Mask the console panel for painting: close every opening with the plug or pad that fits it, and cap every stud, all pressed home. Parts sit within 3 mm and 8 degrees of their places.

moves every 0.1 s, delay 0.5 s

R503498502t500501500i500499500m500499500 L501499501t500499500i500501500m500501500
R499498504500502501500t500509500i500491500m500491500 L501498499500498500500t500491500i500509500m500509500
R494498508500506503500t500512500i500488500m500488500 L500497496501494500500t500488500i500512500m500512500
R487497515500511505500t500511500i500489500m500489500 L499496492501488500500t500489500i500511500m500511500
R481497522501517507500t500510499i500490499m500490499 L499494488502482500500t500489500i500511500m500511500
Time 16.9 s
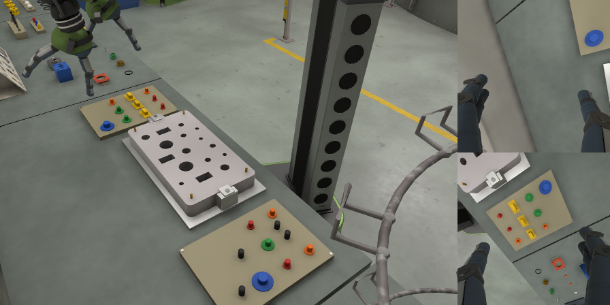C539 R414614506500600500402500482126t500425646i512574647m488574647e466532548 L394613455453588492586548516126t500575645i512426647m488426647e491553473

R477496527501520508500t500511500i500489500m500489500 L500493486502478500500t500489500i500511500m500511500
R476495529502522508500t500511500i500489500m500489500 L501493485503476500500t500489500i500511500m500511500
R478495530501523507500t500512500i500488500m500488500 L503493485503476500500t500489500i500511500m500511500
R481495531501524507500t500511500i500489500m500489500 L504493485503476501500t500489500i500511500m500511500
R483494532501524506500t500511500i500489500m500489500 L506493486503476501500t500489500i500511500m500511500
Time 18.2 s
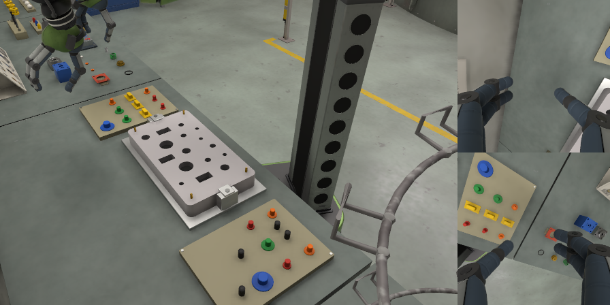C539 R397610529484598509411482542052t500465646i512534647m488534647e470548566 L396609442465589471558545568054t500536646i512465647m488465647e491552468

R504492536498524502500t500496502i500502501m500502501 L520493494505477502500t500504503i500497502m500497502
R506492536498524502500t500494503i500504502m500504502 L521493495506477501500t500492498i500506499m500506499
R508492536497524502500 L523493496506476501500t500508503i500496502m500496502
R511492535497524501500 L525493498507477501500
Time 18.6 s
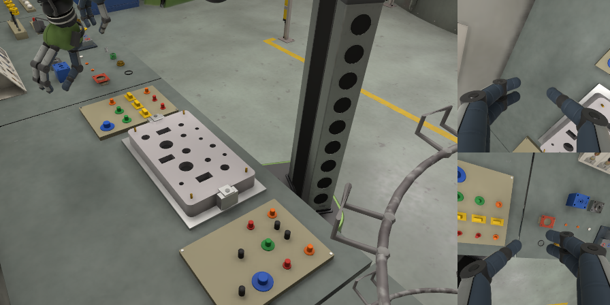C539 R394608541483598513427478565024t500480643i512521645m488521645e474554573 L401607439473590467536542583027t500521643i512478645m488478645e494554466

R513492535496524500500t500498500 L527493499507477501500
R515491535496524500500 L528493500508477501500
R517491535496524500500 L529493501508477501500
R519491535496524499500 L531493502509477501500i500499500m500499500
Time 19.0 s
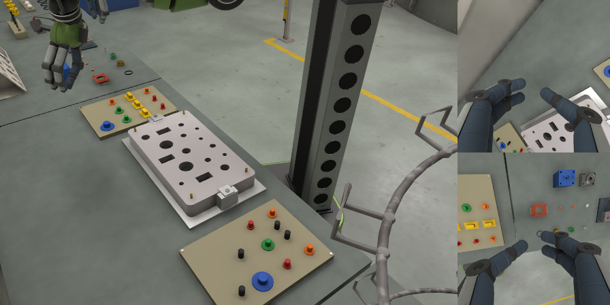C539 R396606553485598516449479583025t500479645i512521646m488521646e480560580 L407604436480592466511536592018t500516643i512481645m488481645e499558466

R520491534495523499500 L532492503509478501500
R521491534495523499500 L534492504510478500500
R522491534495523499500 L535491505510478500500
R524491534494523498500 L536491506510478500500
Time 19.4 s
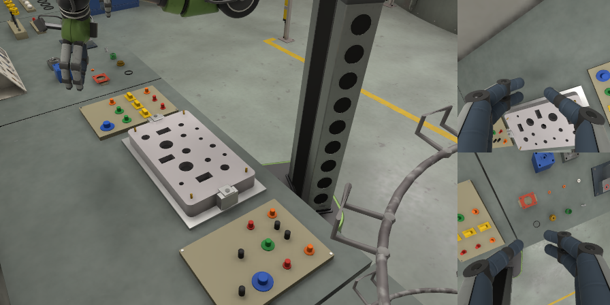C539 R399603563488598515471482594030t500476646i512523647m488523647e485563585 L415603436487594469488529595029t500524645i512478646m488478646e504562466

R525491534494524498500 L537491507511478500500
R525491533494524498500 L538491508511479500500
R526491532494523498500 L539491508512479499500
R524492529494520498500 L536491508511481499500
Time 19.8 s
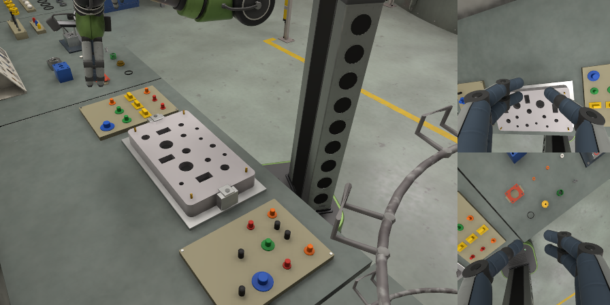C539 R407600576493599511501489599030t500476645i512523647m488523647e494569591 L427600437494597478460518590030t500524645i512477646m488477646e515568467

R520493523495517498500 L530492507509484499500
R513495515497511499500 L520495505506489500500
R507497508499506499500
L504499501
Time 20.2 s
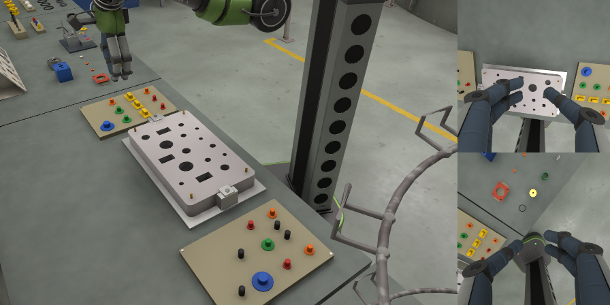C539 R414597585497600506525495597030t500476645i512523647m488523647e501572594 L438598439498599488441508580030t500524645i512477646m488477646e522571468

hold
R501500500500500500500
R501499500
hold
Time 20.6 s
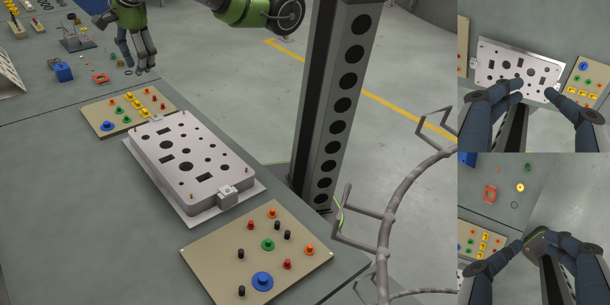C539 R421595594500600500545500589030t500476645i512523647m488523647e507574597 L449595442499600499426500567030t500524645i512477646m488477646e531574470

hold
R502499501 L502499500
R502499501 L502499500
hold
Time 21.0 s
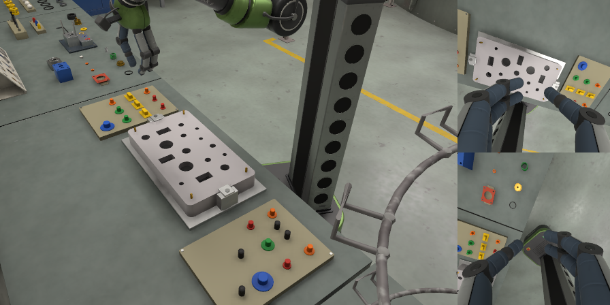C539 R421595594500600500546500589030t500476645i512523647m488523647e507574597 L449595442500600500425500566030t500524645i512477646m488477646e531574470

hold
B500501501
B499506510
B498516525
B497527541
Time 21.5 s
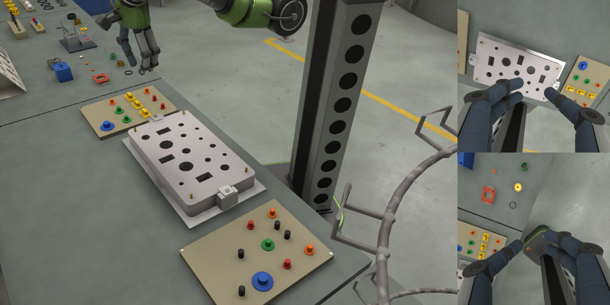C539 R421595595500600500546500589030t500476645i512523647m488523647e508574597 L449595442500600500425500566030t500524645i512477646m488477646e531574470

B496537554
L503501493501500500500 B494543565
R503497495 B493547571
L503499500 B493547572
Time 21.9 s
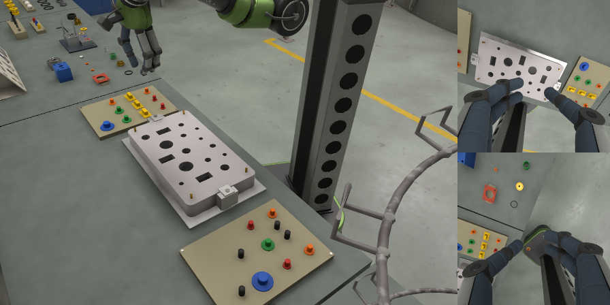C539 R420595589500600499543501590030t500476645i512523647m488523647e507574593 L453594437500600499423500564030t500524645i512477646m488477646e534574467

B493544568
B494539560
B495531548
B497521533
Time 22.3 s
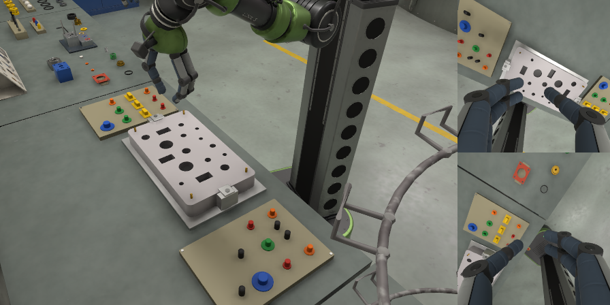C539 R420595545500600500527500596030t500476645i512523647m488523647e505574566 L479595401500600500413500549030t500524645i512477646m488477646e553574446

B499510517
hold
hold
hold
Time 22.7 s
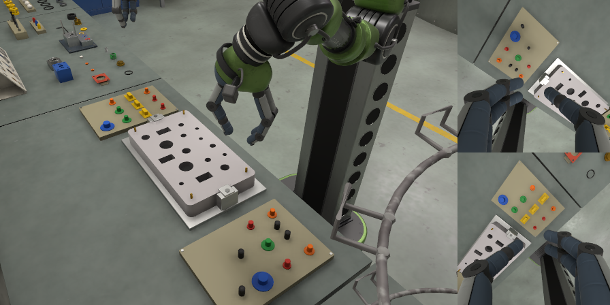C539 R429594504500600500510500600030t500476645i512523647m488523647e507574540 L512595373500600500406500533030t500524645i512477646m488477646e576574431

hold
hold
hold
hold
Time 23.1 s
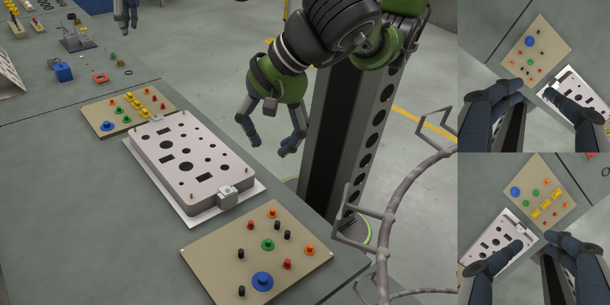C539 R430594498500600500507500600030t500476645i512523647m488523647e507574535 L517595369500600500405500531030t500524645i512477646m488477646e580574429

hold
hold
hold
hold
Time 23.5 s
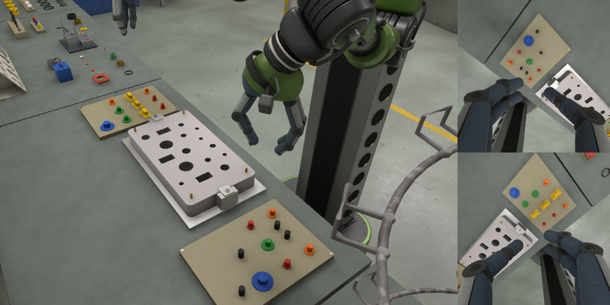C539 R430594498500600500507500600030t500476645i512523647m488523647e508574535 L517595370500600500405500531030t500524645i512477646m488477646e580574429

hold
R502500500 L502501500
R501505500e499505500 L501505500e499505499
R501513501e499513500 L501512501e499513499
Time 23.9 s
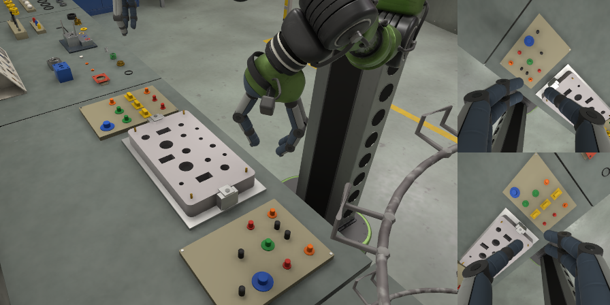C539 R430595498500600500507500600030t500476645i512523647m488523647e508574535 L517595370500600500405500531030t500524645i512477646m488477646e580574429

R501522501e499521500 L500521501e499521499
R501529501e500526500 L500529501e500526500
R500531501e501527500 L501532501e500527501
R501529500e500527500 L501530501e500527501
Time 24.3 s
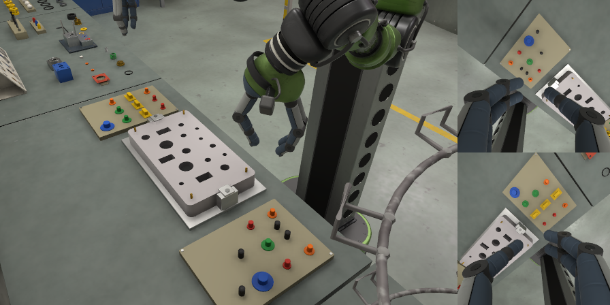C539 R430595498500600500507500600030t500476645i512523647m488523647e508574535 L517595370500600500405500531030t500524645i512477646m488477646e580574429

R501528501e500526500 L502528501e500526500
R501526501e499526500 L501526500e499526499
R501525501e499526500 L501525500e499526499
R501524500e498526499 L501524500e499526498
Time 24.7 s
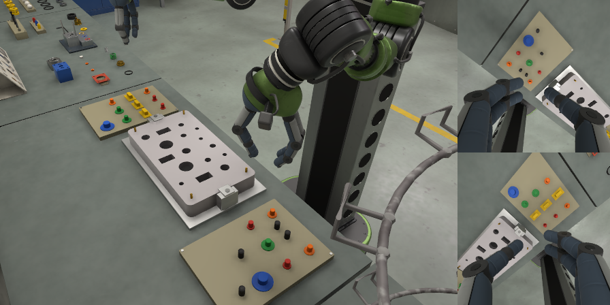C539 R430604498500600500507500600030t500476645i512523647m488523647e508582535 L516604370500600500405500531030t500524645i512477646m488477646e580582429

R501525500e499526499 L501525501e499526499
R501525500e499526499 L501525501e499526499
R501522501e498526499 L501522501e498526498
R501516501e497522499 L501515501e498522497
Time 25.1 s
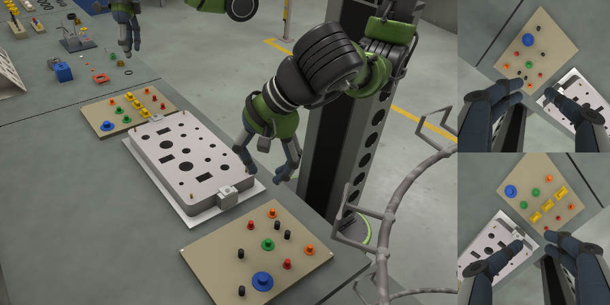C539 R430613498500600500507500600030t500476645i512523647m488523647e508591536 L517614370500600500405500531030t500524645i512477646m488477646e580591429

hold
hold
hold
hold
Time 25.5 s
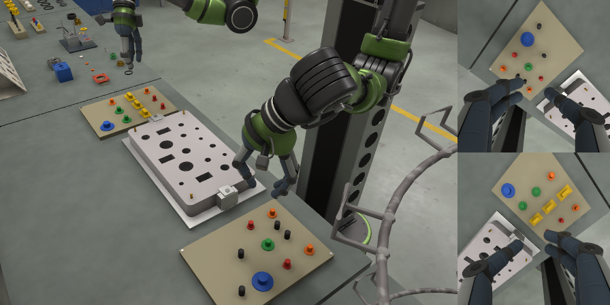C539 R430622498500600500507500600030t500476645i512523647m488523647e508600535 L517622370500600500405500531030t500524645i512477646m488477646e580600429

L501505497
L501511492
L501519484
L501527478500499500500
L501535472500498500500t500497499i500502499m500502499
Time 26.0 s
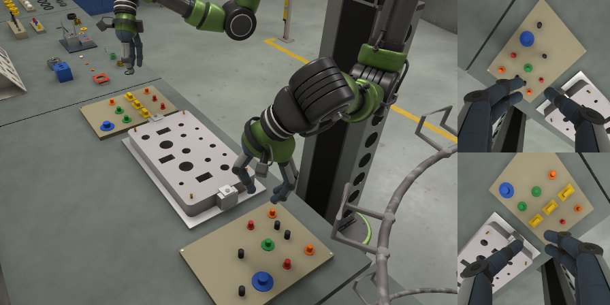C539 R430624498500600500507500600030t500476645i512523647m488523647e508603535 L517624370500600500405500531030t500524645i512477646m488477646e580603429

L501540468t500500501i500500501m500500501
L501541467499498500500t500497500i500502500m500502500
L502538469499498500500i500502500m500502500
L501531475499498501500t500499500i500501500m500501500
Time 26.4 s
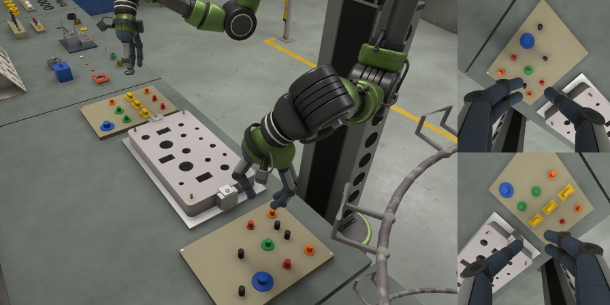C539 R430624498500600500507500600030t500476645i512523647m488523647e508603535 L517628367500600500405500531030t500524645i512477646m488477646e579603427

L501523482t500501500
L501513490499499501500
hold
L501501499
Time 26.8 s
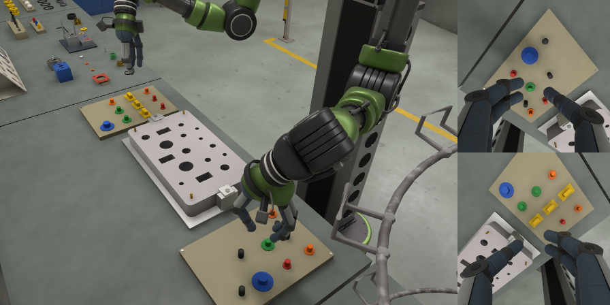C539 R430624498500600500507500600030t500476645i512523647m488523647e508603535 L517641356501600500404500529027t500522646i512478647m488478647e578601422

hold
hold
hold
hold
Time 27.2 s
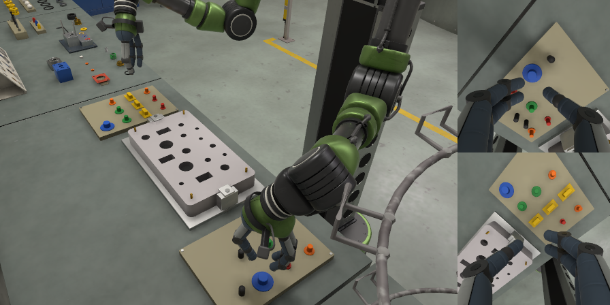C539 R430624498500600500507500600030t500476645i512523647m488523647e508603535 L517649350500600500404500527027t500522646i512479647m488479647e577600419

L501507501
L501516501
L501524500
L500526500
L501524500
L501520501
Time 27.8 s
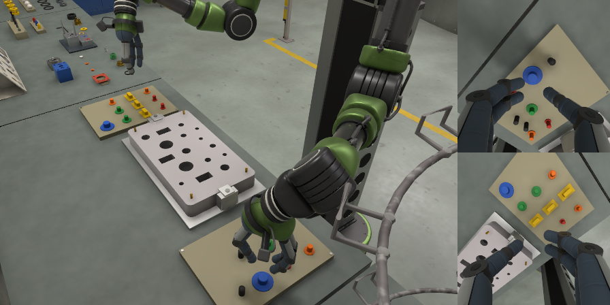C539 R430624498500600500507500600030t500476645i512523647m488523647e508603535 L517650349500600500404500527027t500523646i512478647m488479647e577600419

L501514501
L501508501
L500504500
hold
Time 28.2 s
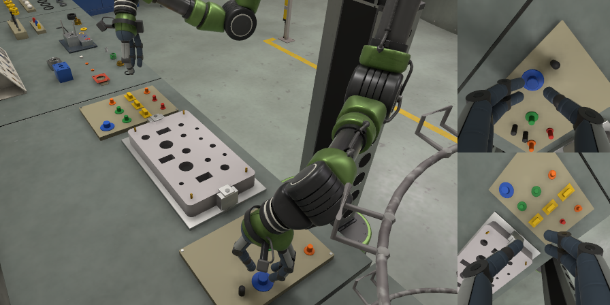C539 R430624498500600500507500600030t500476645i512523647m488523647e508603535 L517657349500600500404500527027t500523646i512478647m488479647e577600419

hold
L501499501t500496500i500504500m500504500
L501499501t500495500i500505500m500505500
Lt500495500i500505500m500505500
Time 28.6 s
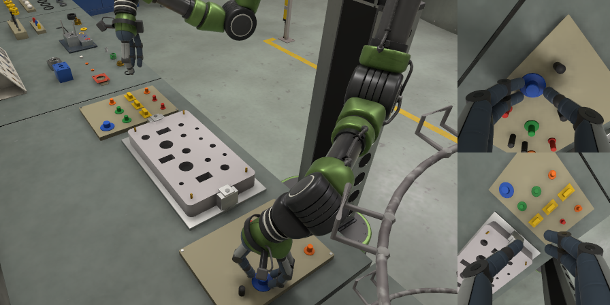C539 R430624498500600500507500600030t500476645i512523647m488523647e508603535 L517662349500600500404500527027t500523646i512478647m488479647e577600419

Lt500495500i500505500m500505500
Lt500495500i500505500m500505500
Lt500495500i500505500m500505500
Lt500499499i500501499m500501499
Lt500497498i500503498m500503498
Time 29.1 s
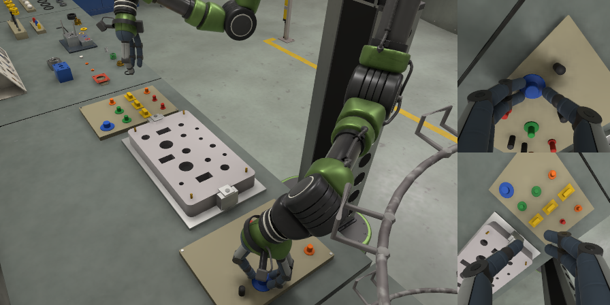C539 R430624498500600500507500600030t500476645i512523647m488523647e508603535 L517662349500600500404500527022t500520646i512481647m488481647e577600419

hold
Lt500495499i500504499
hold
hold
hold
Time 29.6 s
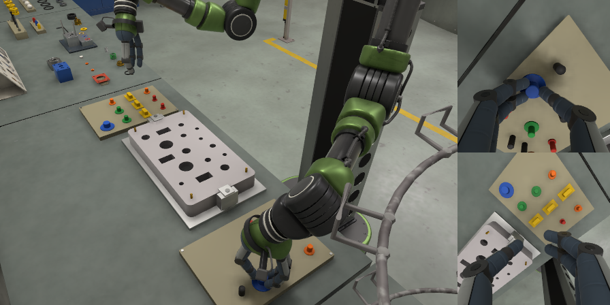C539 R430624498500600500507500600030t500476645i512523647m488523647e508603535 L517662349500600500404500527013t500516646i512485647m488485647e577600419

hold
R499501500 L501491501
R497503498 L500481501
R495505497 L498466504
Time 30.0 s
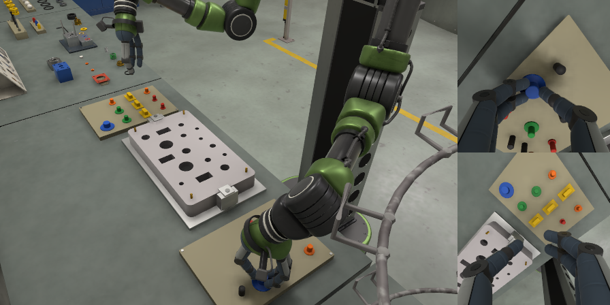C539 R430624498500600500507500600030t500476645i512523647m488523647e508603535 L517662349500600500404500527013t500515646i512485647m488485646e577600419

R493508495i500499500m500499500 L495456510
R491510494t500503499i500497499m500497499 L487453524
R489512492t500501500i500499500m500499500 L479456538
R486515491t500503499i500498499m500498499 L472468550
R484517490i500498500m500498500 L468479557
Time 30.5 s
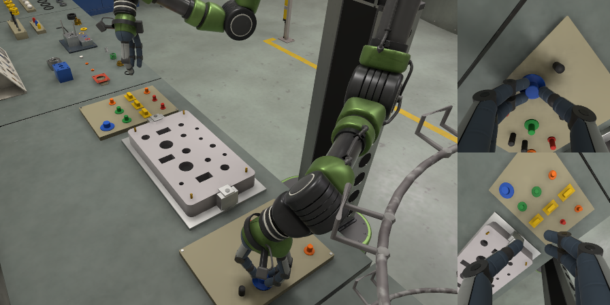C539 R429624498500600500507500600030t500476645i512523647m488523647e507603535 L517660349500600500404500527013t500515646i512485647m488485646e577600419

R482519488500501500500t500500501i500500501m500500501 L466490561
R481520487t500499501i500501501m500501501 L464495562
R481521486i500501500m500501500 L465498562
R481521486500501501500 L464499562
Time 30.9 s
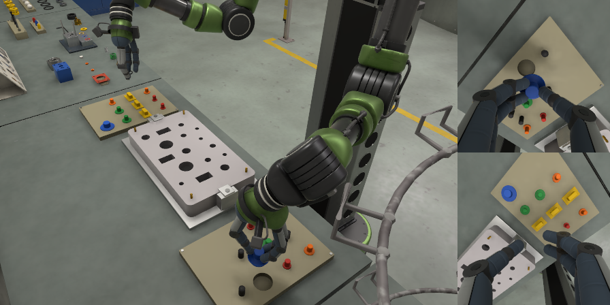C539 R426628496500600500507500600027t500477645i512521646m488521646e506602534 L513645355500600499404500527013t500515646i512485647m488485646e577601423

R481520486 L465500562
R482520487 L465500563
R483518488499501501500 L465499562
R485517489 L465499562
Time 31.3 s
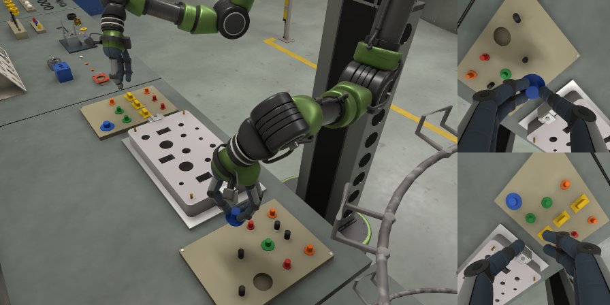C539 R419635491501600500508500600027t500478645i512521647m488521647e500600532 L500640378500600499404500527013t500515646i512485647m488485646e577604433

R487514490 L466499559
R489512492 L469499556
R491509494 L475499546
R494507495 L481499535
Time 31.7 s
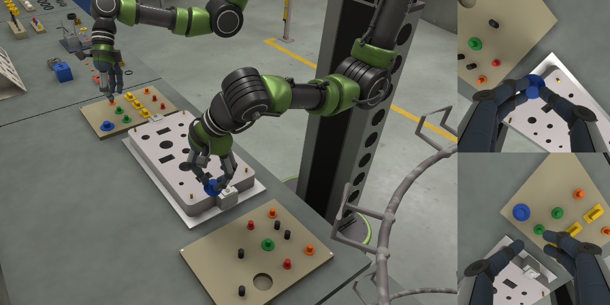C539 R413642487501600501508499600027t500478645i512521646m488521646e495598530 L488640399500600499404500527013t500515646i512485647m488485646e576604439

R496504497 L489499521
hold
hold
hold
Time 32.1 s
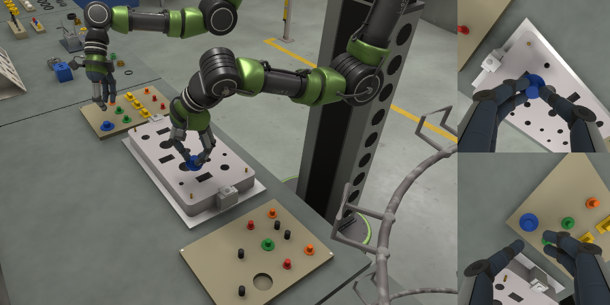C539 R408647483500600500509500600027t500478645i512521646m488521646e491596528 L477640419500600499404500527013t500515646i512485647m488485646e573604443

hold
hold
hold
L501500499
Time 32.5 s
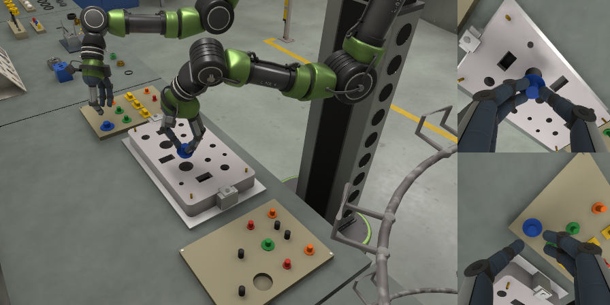C539 R406649482500600500509500600027t500478645i512521646m488521646e490595527 L473640426500600499404500527013t500515646i512485647m488485646e571604444

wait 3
R501507498 L500506500
R501515497 L499513499
R501523496 L500519499
R501526497 L500520499
R501524498 L501518500
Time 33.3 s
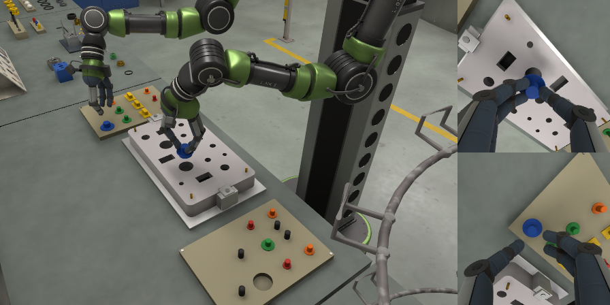C539 R406649482500600500509500600027t500478645i512521646m488521646e490595527 L473640425500600500404500527013t500515646i512485647m488485646e571604444

R501520499 L501515500
R501513499 L502511501
R501508499t500504500i500496500m500496500 L502509501
Rt500505500i500495500m500495500 L502508500
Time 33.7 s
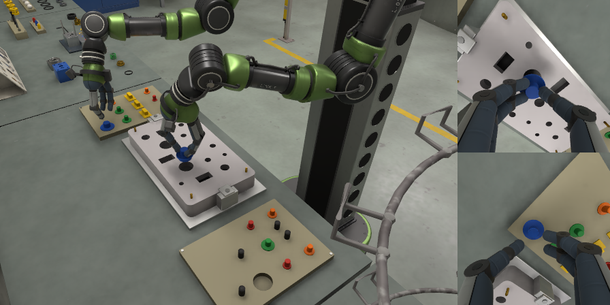C539 R406653482500600500509500600027t500478645i512521646m488521646e490595527 L472644425500600500404500527013t500515646i512485647m488485646e571604444

R501501500t500505500 L501508500
Rt500505500i500495500m500495500 L502510499
Rt500505500i500495500m500495500 L502512500
Rt500505500i500495500m500495500 L502513500
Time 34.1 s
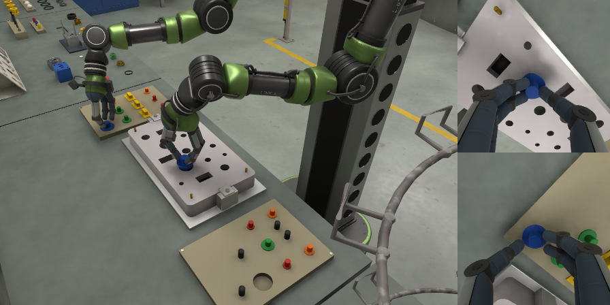C539 R406661481500600500509500600027t500478645i512521646m488521646e489594527 L472650425500600500404500527013t500515646i512485647m488485646e572604444

Rt500501500i500499500m500499500 L503514500
Rt500504498i500498499m500498499 L503514499
hold
Rt500506498i500496499m500496499
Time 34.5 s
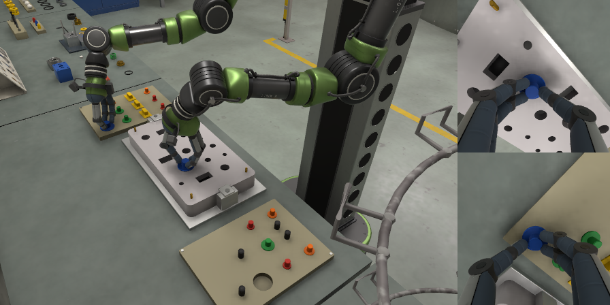C539 R406662481500600500509500600015t500484646i512516647m488516647e489594527 L472653425500600500404500527012t500515646i512486647m488485646e573604444

Rt500505499i500495499
hold
hold
hold
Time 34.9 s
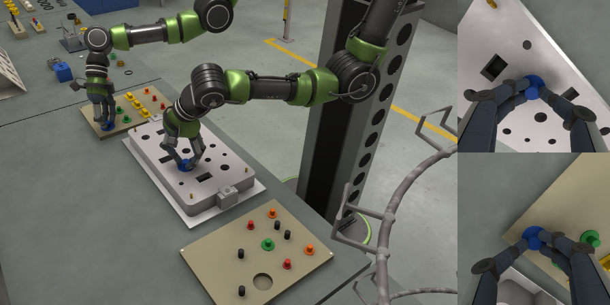C539 R406662481500600500509500600013t500485646i512515647m488515647e489594526 L472654425499600500404499527012t500514645i512485646m488485646e573604444

R500500499
R500501498
hold
hold
